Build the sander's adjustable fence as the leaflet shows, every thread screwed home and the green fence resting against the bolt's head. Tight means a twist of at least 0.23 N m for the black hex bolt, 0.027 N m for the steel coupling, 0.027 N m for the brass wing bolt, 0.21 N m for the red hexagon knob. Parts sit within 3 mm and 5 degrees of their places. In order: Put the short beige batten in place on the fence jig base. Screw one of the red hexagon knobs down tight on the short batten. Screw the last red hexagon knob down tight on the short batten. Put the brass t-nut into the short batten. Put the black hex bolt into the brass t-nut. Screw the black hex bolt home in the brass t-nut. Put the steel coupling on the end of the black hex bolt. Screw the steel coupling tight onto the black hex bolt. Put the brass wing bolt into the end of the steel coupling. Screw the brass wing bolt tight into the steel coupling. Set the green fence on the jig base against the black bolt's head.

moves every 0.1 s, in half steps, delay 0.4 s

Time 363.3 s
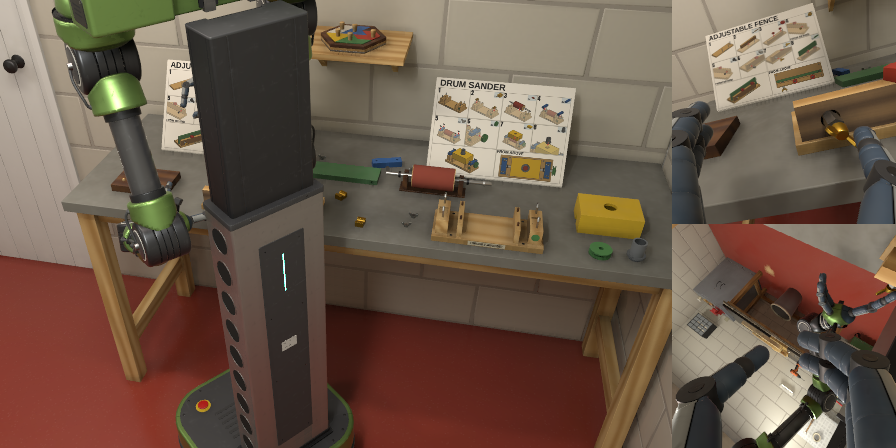C536 R399706664443552437576564484026t500478646i512521647m488521647e473719622 L397761631522499598592534480126t500575645i512426647m488426646e408709518

L468482505t500499501
L477470503
L488464502t500498501
L504462499
L516464495
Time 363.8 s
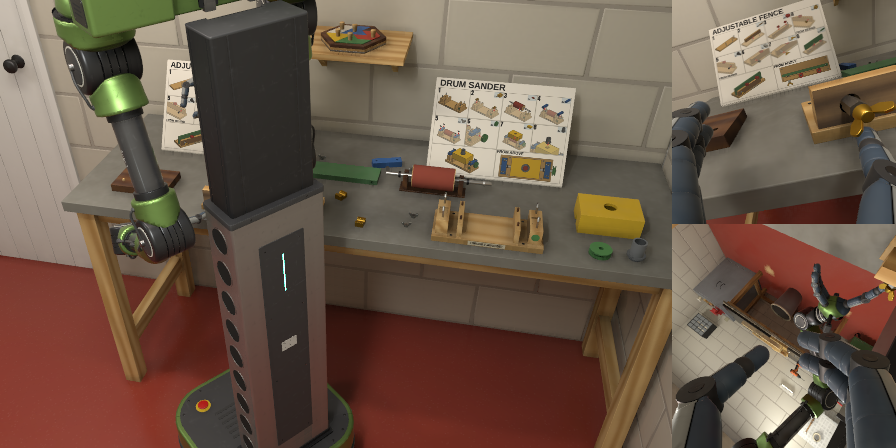C536 R399706664443552437576564484026t500478646i512521647m488521647e473719622 L391764633522499598592534480126t500577645i512426647m488426646e409712525

L525470493
L531480491
L537494491
L537508491
L532522492t500501499
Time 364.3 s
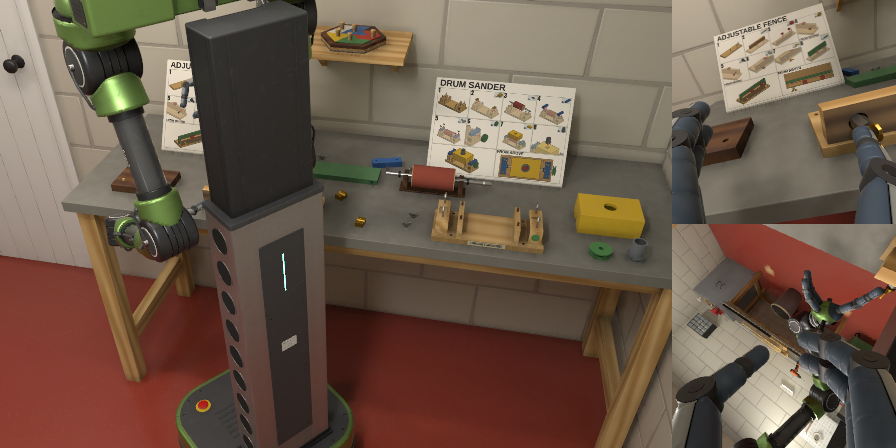C536 R399706664443552437576564484026t500478646i512521647m488521647e473719622 L390757633522500598592534480126t500574646i512426647m488426646e411711524

L523530494
L510536497
L496536501t500501500
L483532501t500501500
L474524503t500501500
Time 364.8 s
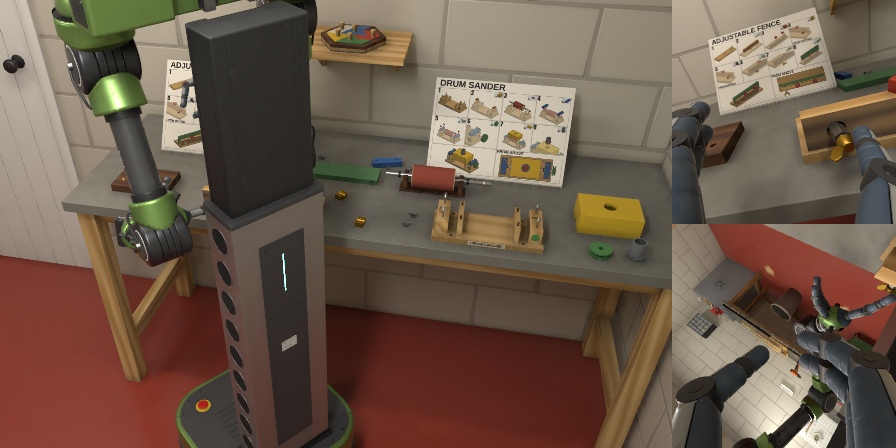C536 R399706664443552437576564484026t500478646i512521647m488521647e473719622 L397757631522500598592534480126t500574646i512426647m488426646e409709518

L467512503
L465500507
L465486507
L471476508
L481466505t500499500
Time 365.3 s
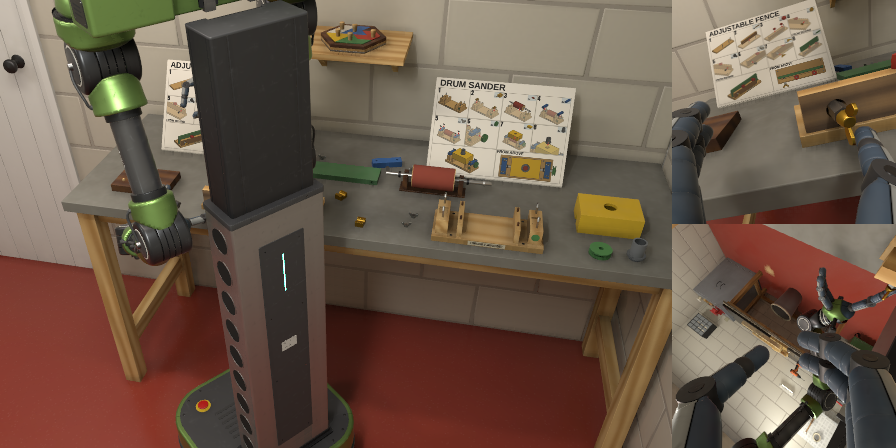C536 R399706664443552437576564484026t500478646i512521647m488521647e473719622 L395764632522499598592534480126t500576645i512426647m488426646e408711521

L492462503t500498501
L507462499
L519468498
L528478493
L534488491
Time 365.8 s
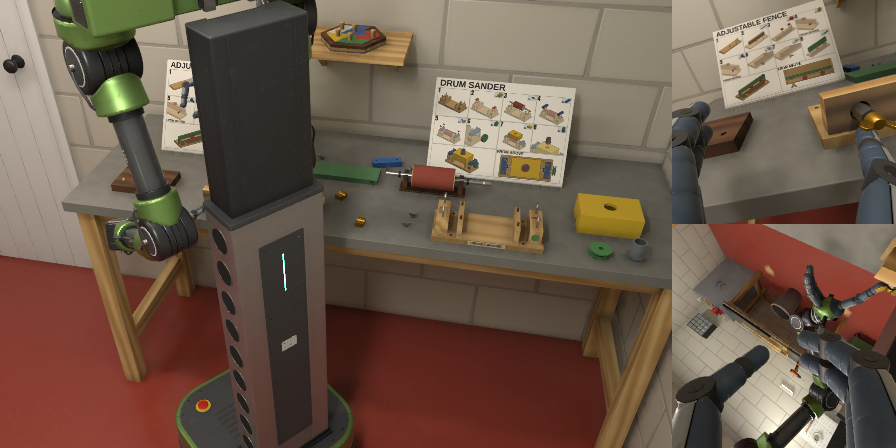C536 R399706664443552437576564484026t500478646i512521647m488521647e473719622 L388760633522500598592534480126t500576645i512426647m488426646e410712526

L535500490t500501499
L537512491
L528524493
L521534494
L506538498
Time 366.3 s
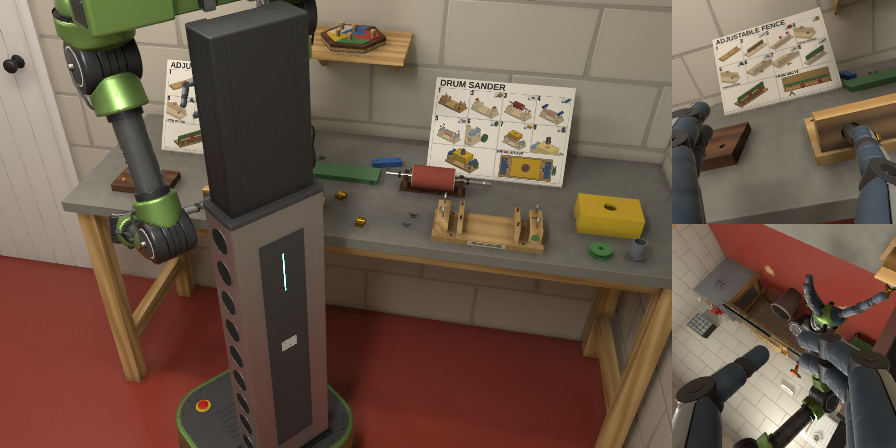C536 R399706664443552437576564484026t500478646i512521647m488521647e473719622 L393755633522500598592534480126t500574646i512426647m488426646e411710521

L494538502t500501500
L481530505
L469522506
L465508507
L463496509
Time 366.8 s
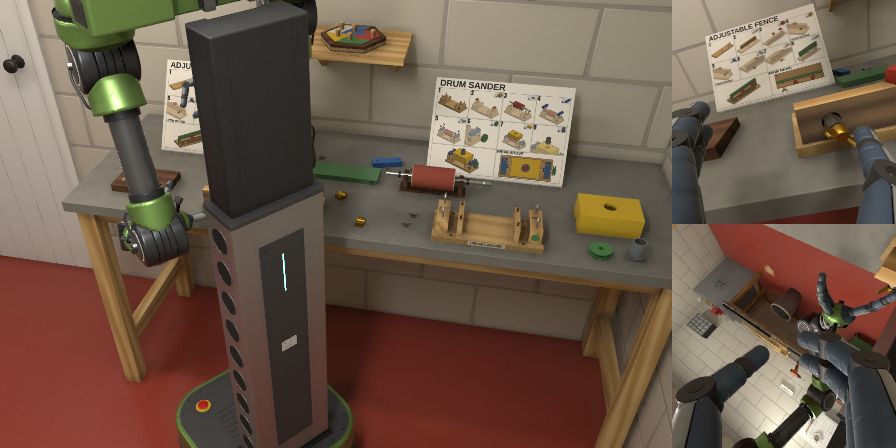C536 R399706664443552437576564484026t500478646i512521647m488521647e473719622 L397761632522499598592534480126t500575645i512426647m488426646e408709518

L469482506
L477472506
L490464503t500498501
L502462499
L515464496
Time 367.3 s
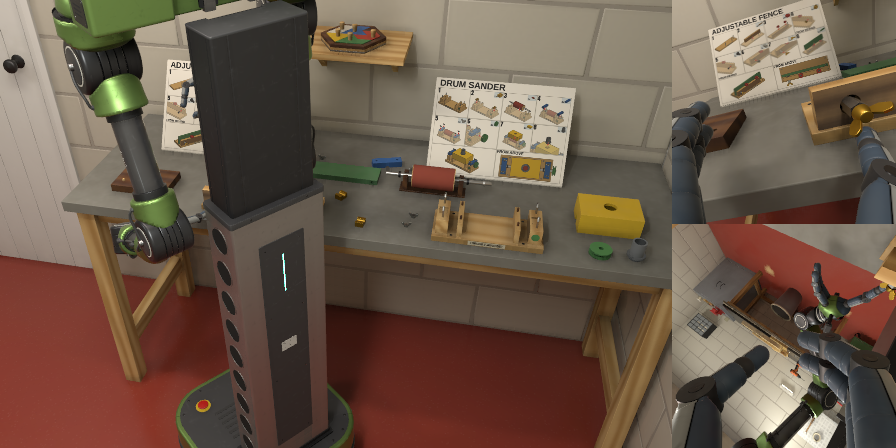C536 R399706664443552437576564484026t500478646i512521647m488521647e473719622 L391764633522500598592534480126t500576645i512426647m488426646e408712525

L523470494
L531482491
L534494491
L533508489t500501499
L528520493
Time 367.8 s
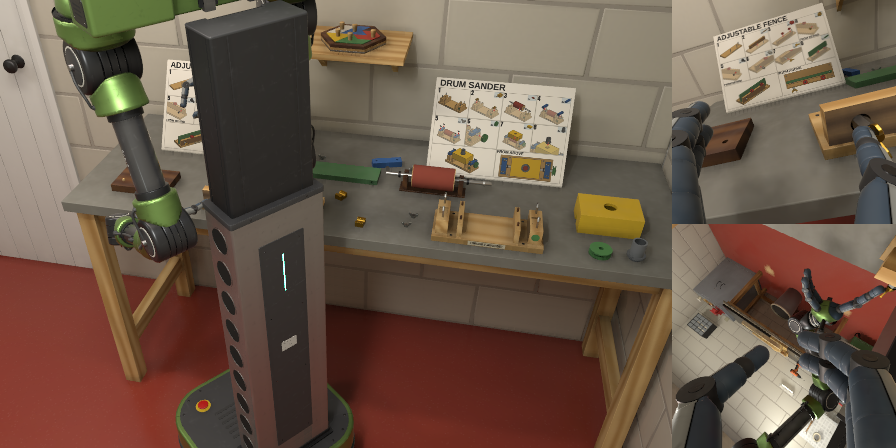C536 R399706664443552437576564484026t500478646i512521647m488521647e473719622 L390757634522500598592534480126t500574646i512426647m488426646e410711525

L521530494
L512536498
L498536501
L487532503t500501500
L475524504t500501500
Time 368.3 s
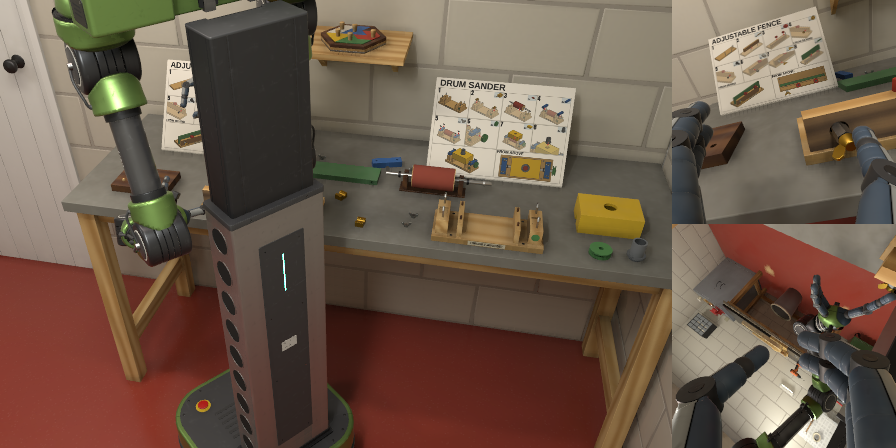C536 R399706664443552437576564484026t500478646i512521647m488521647e473719622 L396758632522500598592534480126t500574646i512426647m488426646e409709518

L469514506
L466502509
L469492506
L478490505
L488492502t500499501
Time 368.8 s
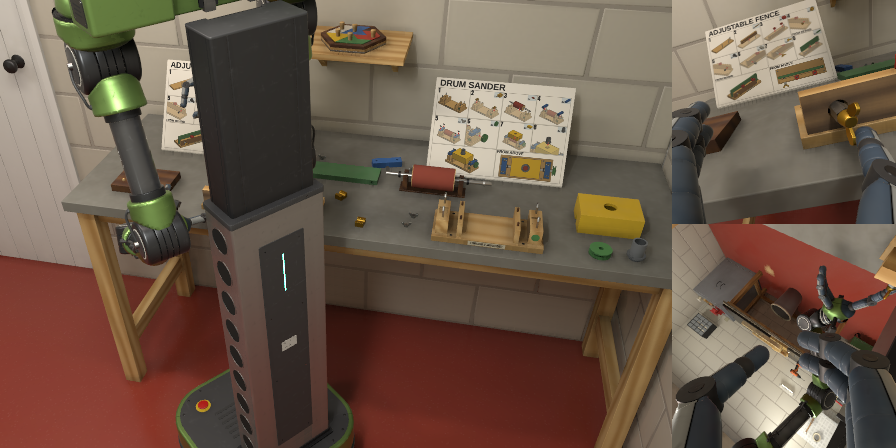C536 R399706664443552437576564484026t500478646i512521647m488521647e473719622 L394764633522499598592534480126t500576645i512426647m488426646e407711522

hold
hold
Lt500498500
hold
L499496498
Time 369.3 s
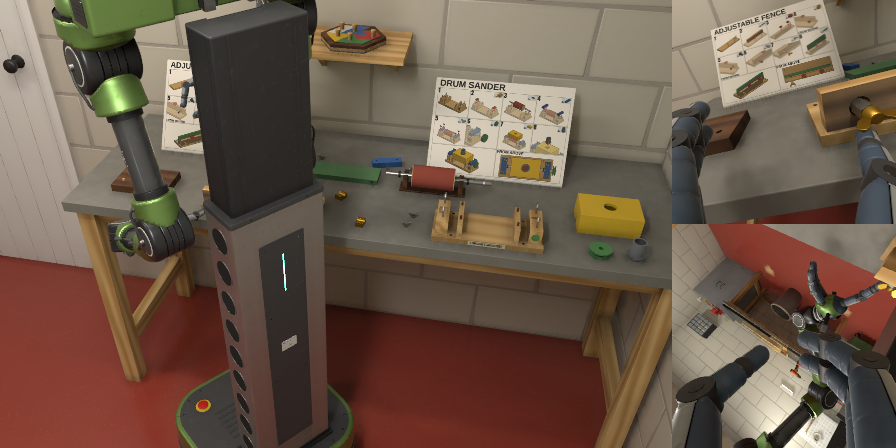C536 R399706664443552437576564484026t500478646i512521647m488521647e473719622 L390763634522500598592534480126t500576645i512426647m488426646e408712527

L499492498
L497486500
L497484500
L499484498
L500484500
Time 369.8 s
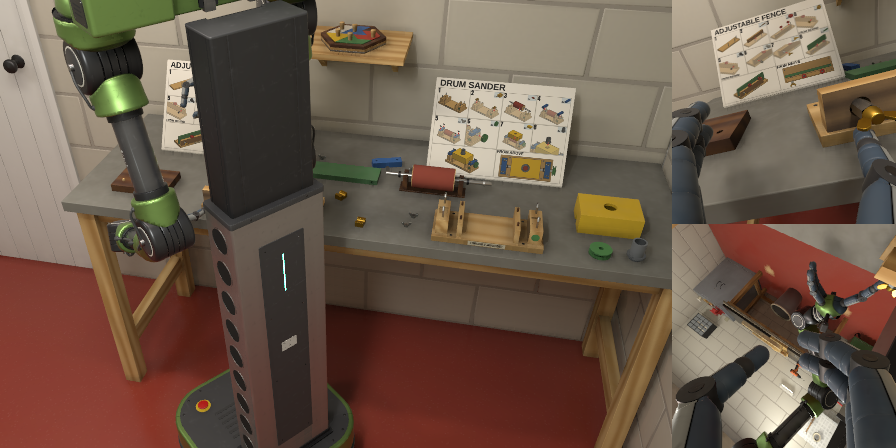C536 R399706664443552437576564484026t500478646i512521647m488521647e473719622 L389763634522500598592534480126t500574645i512426647m488426646e408712527

L500484500t500501500
L503484500
L504486499
L506486498
L506486498
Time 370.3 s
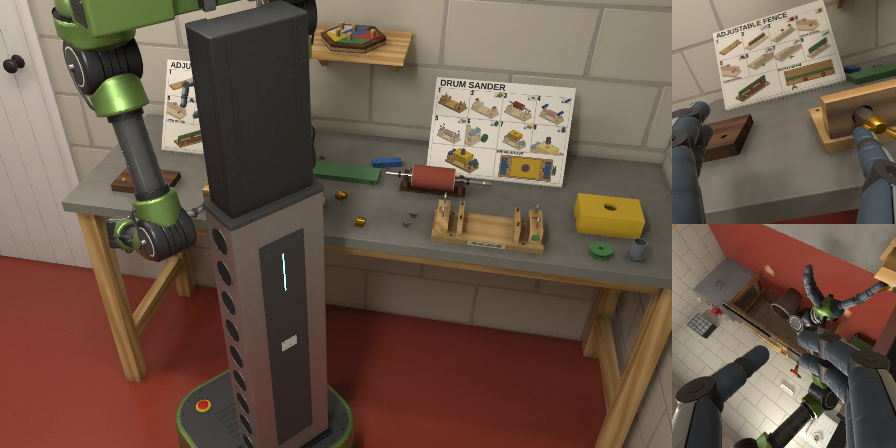C536 R399706664443552437576564484026t500478646i512521647m488521647e473719622 L389760634522500598592534480126t500574645i512426647m488426646e409712526

L508486497
L510488497
L512490496
L513492494
L513494494
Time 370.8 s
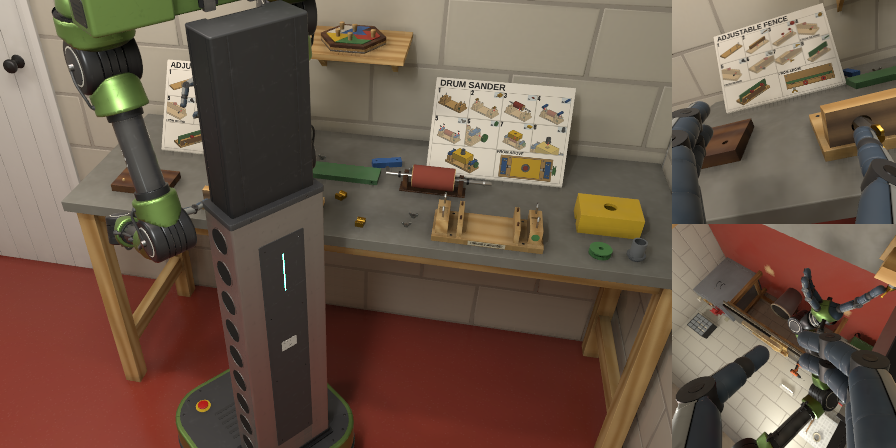C536 R399706664443552437576564484026t500478646i512521647m488521647e473719622 L390757634522500598592534480126t500575645i512426647m488426646e410711524

L513496494
L516500495
L516502495
L515502496
L515504496
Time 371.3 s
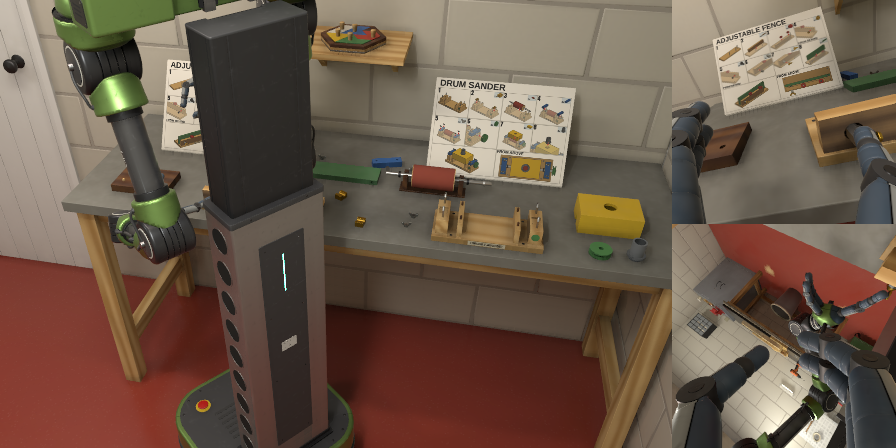C536 R399706664443552437576564484026t500478646i512521647m488521647e473719622 L392755634522500598592534480126t500575646i512426647m488426646e410710522

L513506494
L513508494
L512508496
L510510497
L508510497
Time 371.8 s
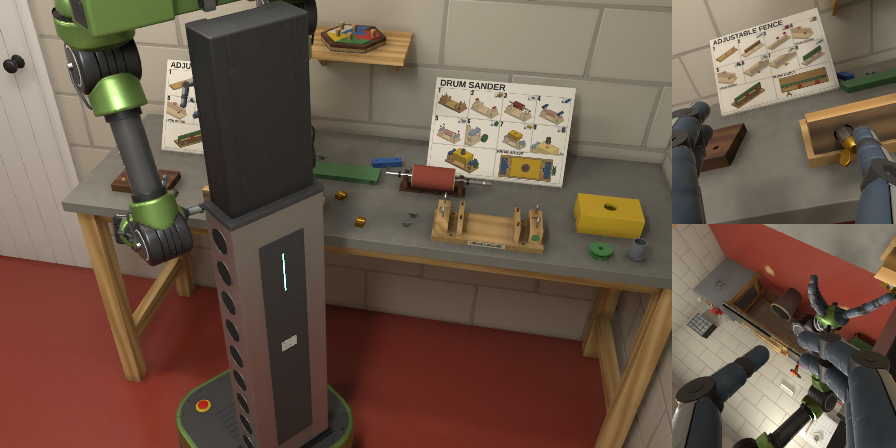C536 R399706664443552437576564484026t500478646i512521647m488521647e473719622 L395756633522500598592534480126t500575646i512426647m488426646e409710519

L505510496
L503508498
L503508498
L504508499
L502510499
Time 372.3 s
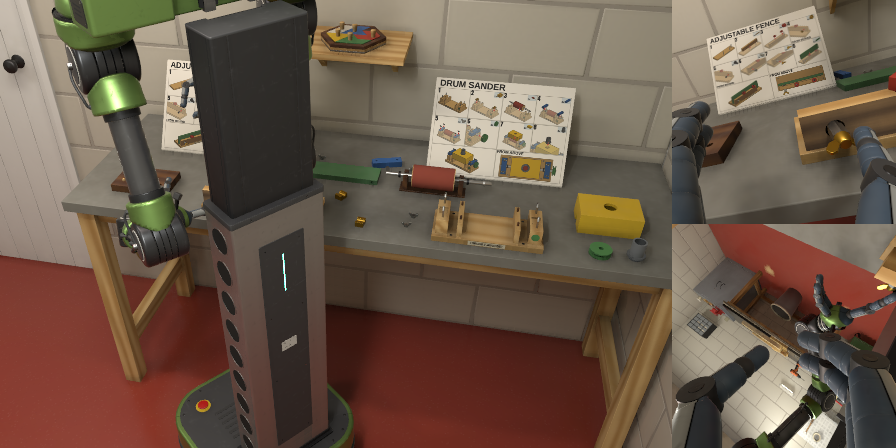C536 R399706664443552437576564484026t500478646i512521647m488521647e473719622 L397758632522500598592534480126t500575646i512426647m488426646e408709518

L500510500
L498512501
L498510501
L497510502
L496508501
